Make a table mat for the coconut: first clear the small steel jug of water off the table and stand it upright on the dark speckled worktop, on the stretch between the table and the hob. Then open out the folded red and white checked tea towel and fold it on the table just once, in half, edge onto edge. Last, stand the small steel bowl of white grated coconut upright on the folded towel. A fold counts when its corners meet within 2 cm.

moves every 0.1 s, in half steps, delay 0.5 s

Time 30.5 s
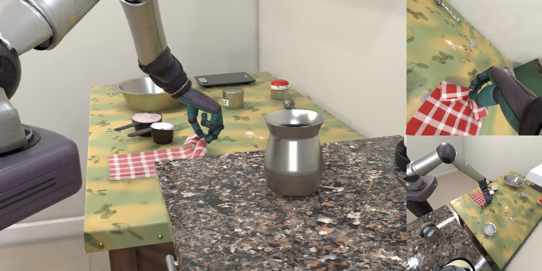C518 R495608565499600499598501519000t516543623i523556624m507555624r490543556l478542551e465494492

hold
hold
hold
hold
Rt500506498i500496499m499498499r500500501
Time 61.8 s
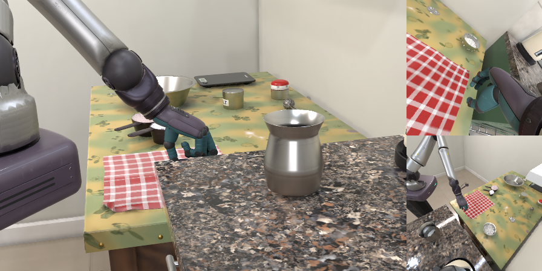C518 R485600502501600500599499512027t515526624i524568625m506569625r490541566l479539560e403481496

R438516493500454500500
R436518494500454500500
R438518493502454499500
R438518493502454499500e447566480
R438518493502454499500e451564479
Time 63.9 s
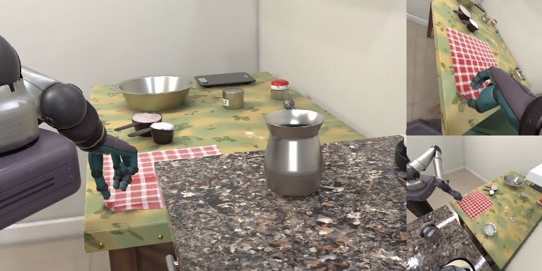C518 R447609499502600502549498587027t515526624i524568625m506569625r490541566l479539560e358521488

R500518496
hold
hold
hold
Rt500503500i500496500m500496500
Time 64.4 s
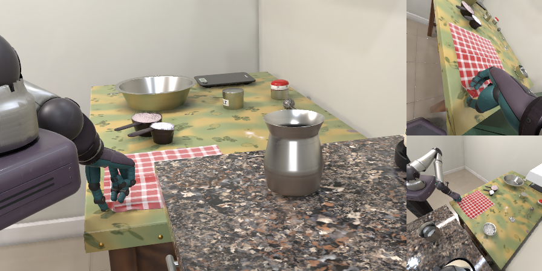C518 R446615497502600502549497587027t515526624i524568625m506569625r490541566l479539560e358525489

hold
Rm500496500
Rt500503500i500496500m500496500
Rt500503500m500496500
Rt500499500i500496500m500496500
Ri500496500m500496500
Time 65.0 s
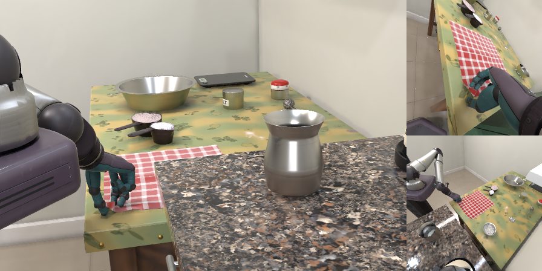C518 R445617497502600502549498587026t515526624i524567625m506568625r490541566l479539560e359526490

Ri500496500m500496500
Ri500496500m500496500
Ri500496500m500496500
Ri500496500m500496500
Ri500495500m500496500
Ri500495500m500495500
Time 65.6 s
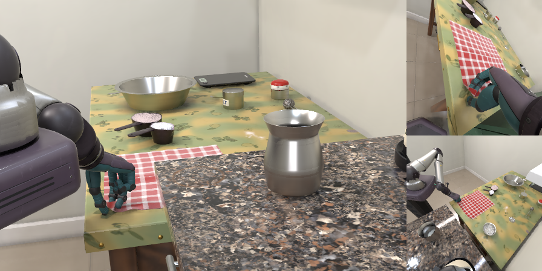C518 R445617497502600502549498587017t515528624i524560625m506560625r490541566l479539560e359525490

Ri500495500m500495500
Ri500495499m500495500
Rt500502501i500498500m500499500
Rt501507499i499498499m500499499l500500499
Rt501512498i499496499m500497498r500500497l501500497
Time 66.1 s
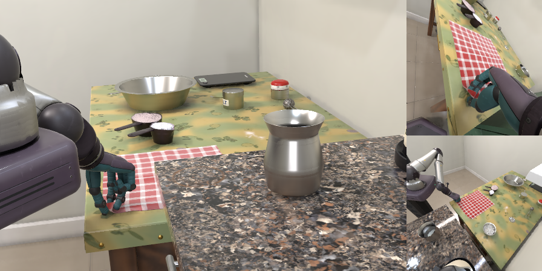C518 R446617497502600502549498587011t515528624i524554625m506554625r490541566l479539560e359526490

Rt501516496i498494498m500494497
Ri498495498r500500497
Rt501511497i498494498m499495498r500500497l501500497
Rt501512497i498494498m499494498
Rr500500497
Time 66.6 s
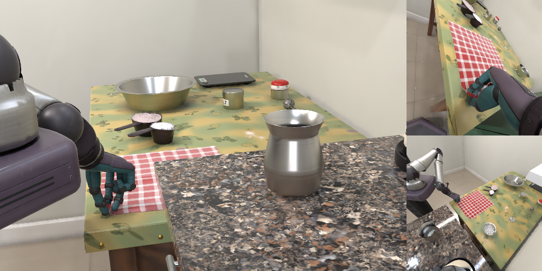C518 R445617497502600502549498587004t515529624i524548625m506549625r490541566l478539560e359525490

Rt501512496i498494497r500500497l500500498
Rm499494497l500500498
Rt501513496r500501497l500500498
Rl500501498
R500498500
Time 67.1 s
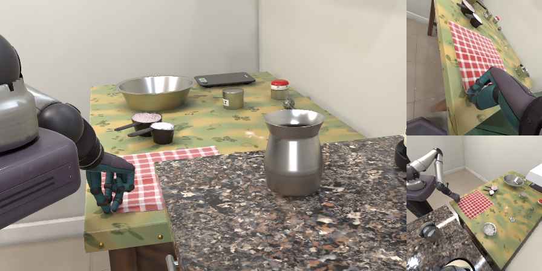C518 R445617497502600502549498587000t515535624i523546624m506546624r490540561l479539555e359526490

R499490503500496500500r500501499l500501499
R498478510500490500500l500501499
R494458520500484500500r499501499
R492442535500478500500r499501499l500501499e505442491
R486430551500472500500r499501499e503426483
R480422562500468500500e499420474
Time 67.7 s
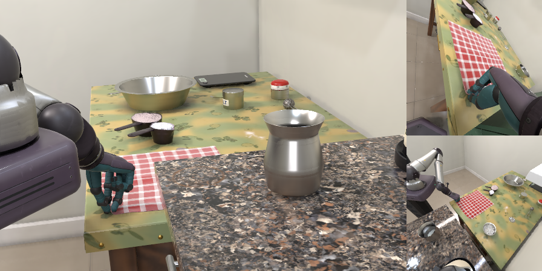C518 R445617497502600502549498587000t515535624i522545624m505545624r490541557l479540552e359525490

R476418573500464500500r500501500e502414471
R476416577500462500500e504416470
R476416577500462500500e511422471
R477416579498462501500e512432473
R475418580498460501500e512442479
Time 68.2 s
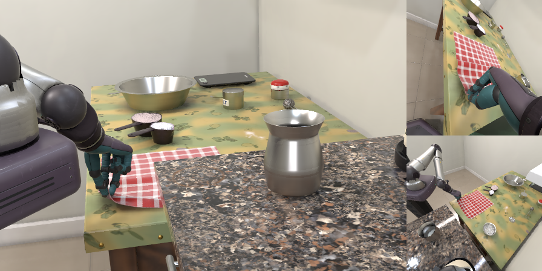C518 R444608502501600502538498592000t515535624i522545624m505545624r490542556l478541551e360516489

R476428582500460500500
R477456583500460500500
R479492584500460500500
R484528580500462500500
R488550574500466500500e532548556
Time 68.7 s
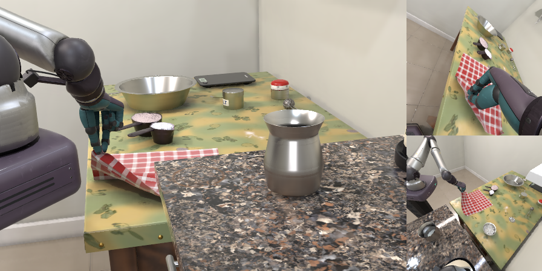C518 R438591519501600501512498599000t515535624i522544623m505545624r490543556l478542550e361499483

R490562569501468502500e530556557
R491566566501468502500e532560556
R491566566501468502500e535560552
R491566566500470500500
R490564564500470500500
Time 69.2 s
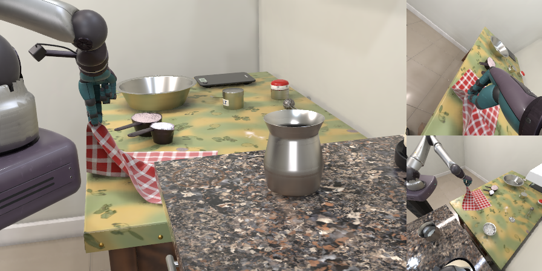C518 R433583537501600501482500598000t515535624i522544623m505545624r490543556l478542550e366495485

R491562561500472500500
R494550549501476502500
R494536536503484501500
R497518517503490501500
hold
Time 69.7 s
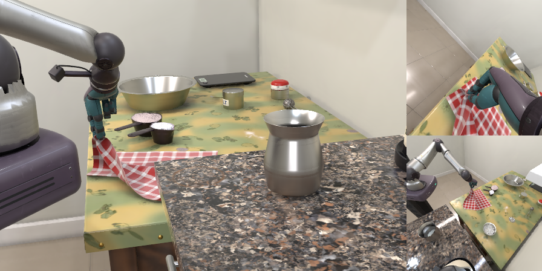C518 R431597552500600500459500591000t514535624i522544623m505545624r490543556l478542550e373508497

R500500500
hold
hold
hold
hold
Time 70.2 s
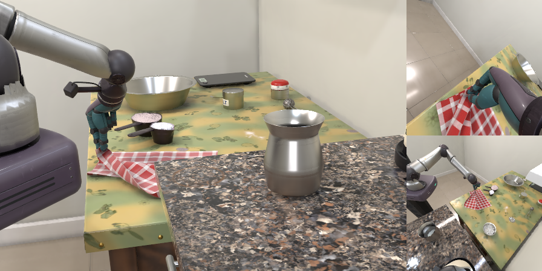C518 R429608562500600500445500584000t514535624i522544623m505545624r490543556l478542550e380516503

R501496497
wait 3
R502500508
R499500522
R499504542e511522510
R497506556
R496512563
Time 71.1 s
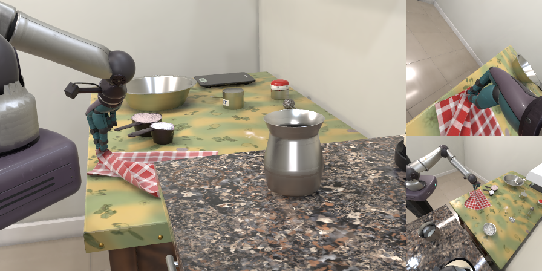C518 R429608563500600500444500583000t514535624i522544623m505545624r490543556l478542550e380516504

R495516562
R496522553
R494526545
R494526536
R496522526
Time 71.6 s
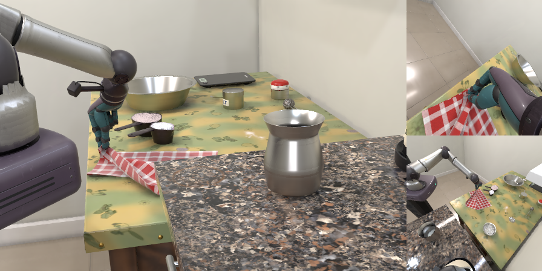C518 R429609570500600500444500583000t514535624i522544623m505545624r490543556l478542550e382519505

R498514514
hold
hold
hold
hold
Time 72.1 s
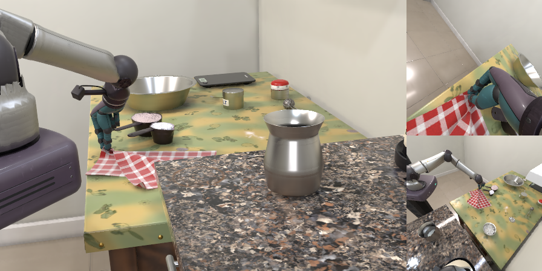C518 R428614581500600500444500583000t514535624i522544623m505545624r490543556l478542550e387524508

hold
Rt502508497i501503501m501501499r500499502l500499501
Rt501499500i502514503m501513501r500499504l501499503
Rt501492500i502521502m501522502r500497507l501498507
Rt500490501i501517501m500520501r500498508l501499505
Ri500514499m500511500
Rt500497500r500500502l500500502
Ri500504500r500500501
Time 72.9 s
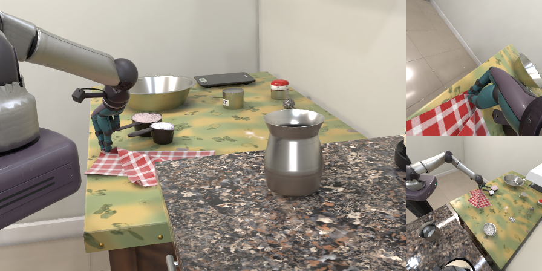C518 R428616583500600500444500583000t514535624i522544623m506546624r490543556l478541551e388526508

Rr500500501l500500502
hold
hold
hold
R497486503
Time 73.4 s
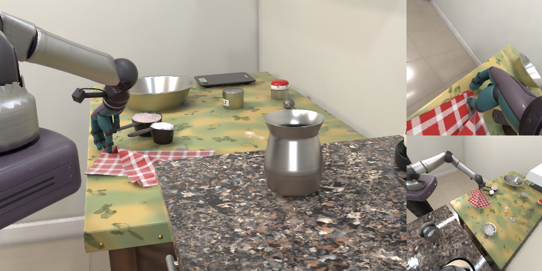C518 R428616583500600500444500583025t515526625i524565626m507567625r490540565l479540557e388526508

R492474510t500499500i500501500m500501500
R488452517
R486440513499504498500e485476491
R502442486500516500500e473468484
R520454453500528500500
R537468423500540500500
R547474406502544499500
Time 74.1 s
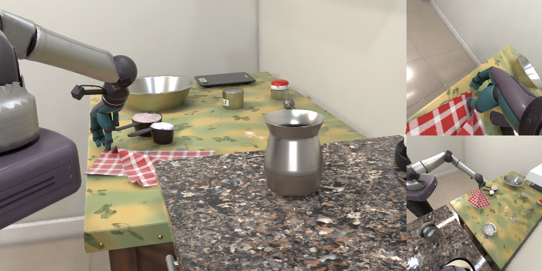C518 R427614584500600500444500583026t515526624i524567626m507568625r490540566l478540559e388525508

R552480397502546499500e460464470
R555484394502546499500e466474474
R555492394500546500500e469480477
R554498396500546500500e476484480
R554506396500546500500e482488484
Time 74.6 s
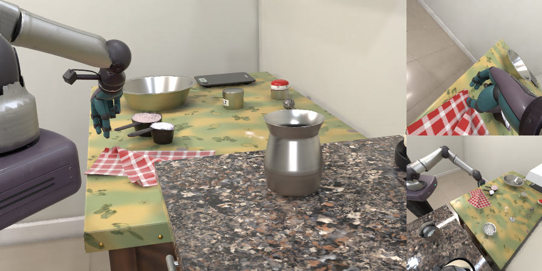C518 R430603577500600500460500591028t515526624i524568626m507568625r490540566l478540559e382517505

R554512396500546500500e486494489
R554518396500546500500e490502493
R552522397500546500500e492510497
R550524402500544500500e496516502
R545522411500540500500e497518503
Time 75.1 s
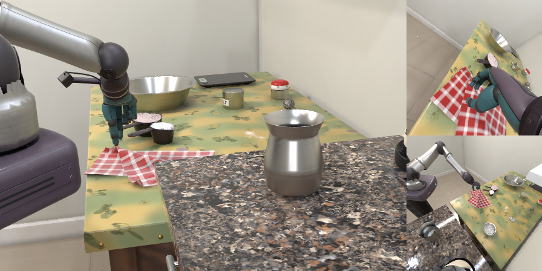C518 R441601555500600502493498600028t515526624i524568626m507568625r490540566l478540559e374511499

R536516431500530500500
R524510452500520500500
R513504472
hold
R502500495500502500500
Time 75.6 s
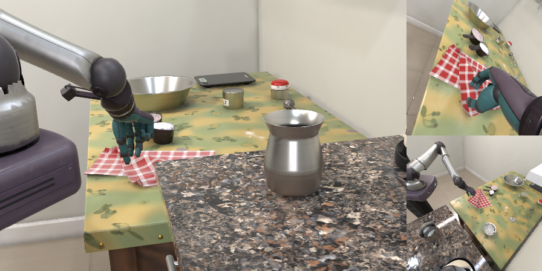C518 R453605534501600502526498596028t515526624i524568626m507568625r490540566l478540559e372512498

hold
hold
hold
hold
R501508497500502500500
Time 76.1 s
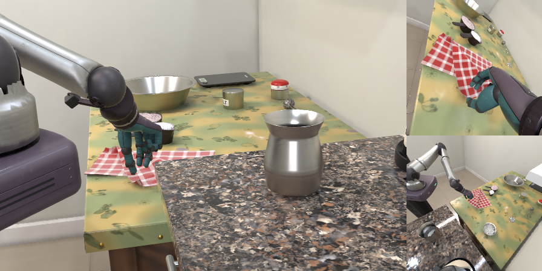C518 R457607526501600502537498593028t515526624i524568626m507568625r490540566l478540559e373514499

R501518497
R502534495500506500500
R504542494500508500500e499540507
R504540494
R503532497502506499500
R501518497
hold
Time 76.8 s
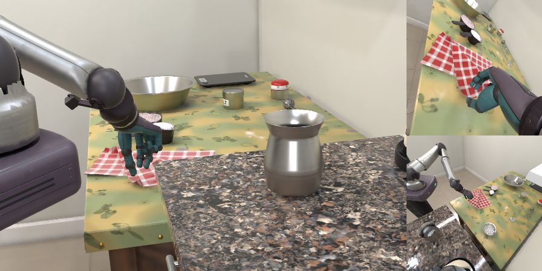C518 R457609526501600502539498592028t515526624i524568626m507568625r490540566l478540559e373514499

R501502497500500500500
hold
hold
Rt500504501i500494500m500495500
hold
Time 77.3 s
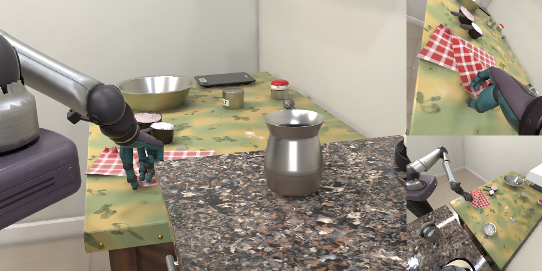C518 R457616526501600502543497590028t515526624i524568626m507568625r490540566l478540559e373521500

Ri500494500m500495500
Rt500507500i500494500m500495500
Rt500508499i500494500m500495500
Rt500509499i500494500m500495500
Rt500508499i500494500m500494500
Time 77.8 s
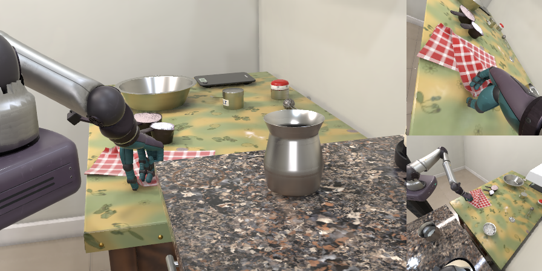C518 R457617526501600502543498590026t515526624i524567626m507568625r490540566l478540559e373521500

Ri500494500m500495500
Rt500505500i500493500m500494500
Rt500505500i500493499m500494500
Rt500505500m500494500
Rt499506500m500494500
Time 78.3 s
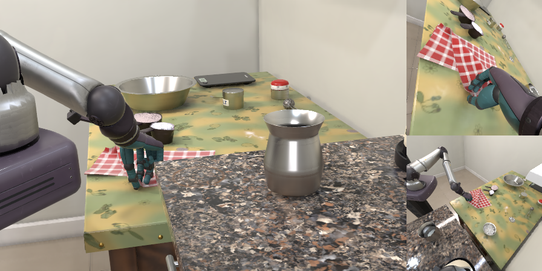C518 R457616526501600502543498590011t515533625i524557626m507559625r490540566l478540559e373521500

Rt500507499
Rt500509497i498496499m499496498r500500499
Rt501515495i497493498m499493496r500500497l501500498
Rt501520493i496491497m498491495
Rr500500497l501500497
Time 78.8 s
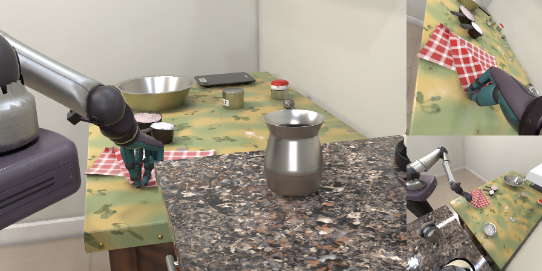C518 R457616526501600502543498590000t515539625i525550626m507551626r490540566l478540559e373521500

Rr500500497
Ri498492497l500500498
R501502497r500500497l500500498
Rl500501498
Rr500501497l500501498
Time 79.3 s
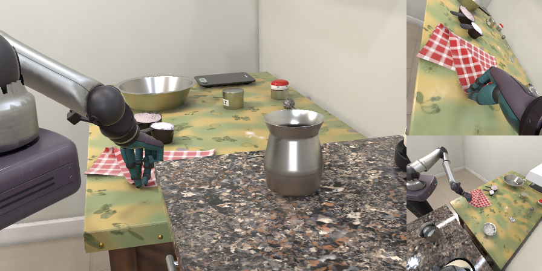C518 R457616526501600502543497590000t515539626i524549625m507549626r490540564l479540557e373521500

Rr500501497l500501498
R502498499l500501498
R504490500r500501498l500501498
R506476504
R509460505r500501499e505468496
R510454507r500502499e506462495
R509460505e502466495
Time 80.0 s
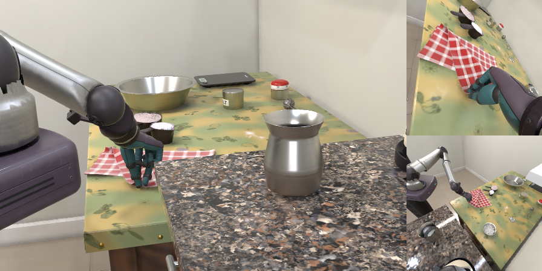C518 R457616526501600502543498590000t514540625i524548625m505548626r490541558l478541553e373521500

R506472504e503476497
hold
Rr499500500
hold
hold
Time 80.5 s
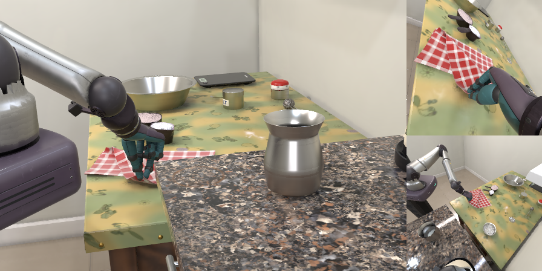C518 R458611527501600502543498590000t514540625i524548625m505548626r490542556l478542551e374516500

hold
hold
hold
R498500496
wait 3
R507490506500502500500
R516480515500504500500
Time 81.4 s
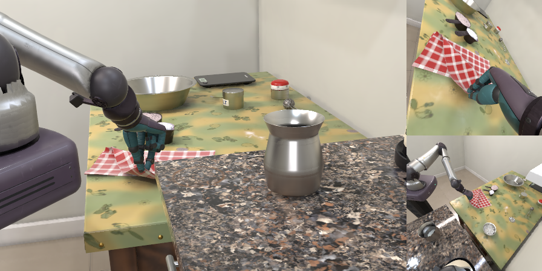C518 R459608528501600502543498590000t514540625i524548625m505548626r490543556l478542551e374513499

R528462531500510500500
R541448545498514501500e530446499
R551434558500518500500e539436498
R558426564500522500500e542434496
R562422568500522500500e547436496
R563428570500522500500e547450501
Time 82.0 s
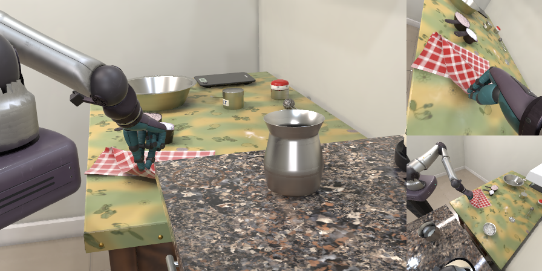C518 R459607528501600502543498590000t514540625i524548625m505548626r490543556l478542551e375512499

R564454572500522500500e548480513
R561486571500524500500e545512526
R557522566500522500500e543540535
R550546561500520500500e540558539
R547558555500518500500e537566538
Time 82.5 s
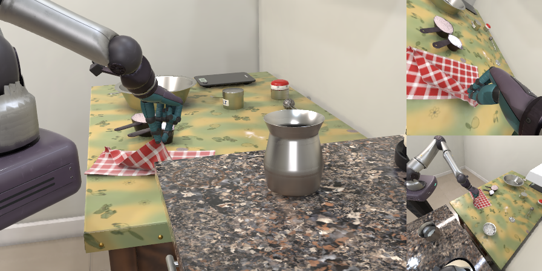C518 R470594541500600501555499583000t514540625i524548625m505548626r490543556l478542551e383499499

R545562554500518500500t502518493e539574537
R545562554500518500500
R543560551500518500500
R534550541500514500500
R524534529502510499500
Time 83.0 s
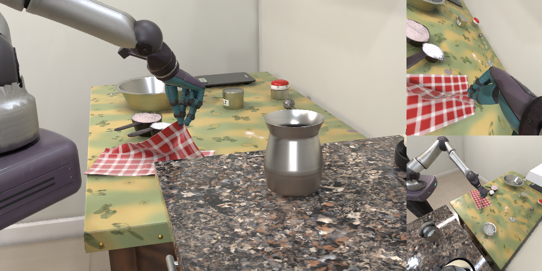C518 R482591555500600500567500574000t514540625i524548625m505548626r490543556l478542551e393501504

R513518514
hold
hold
hold
R506506504
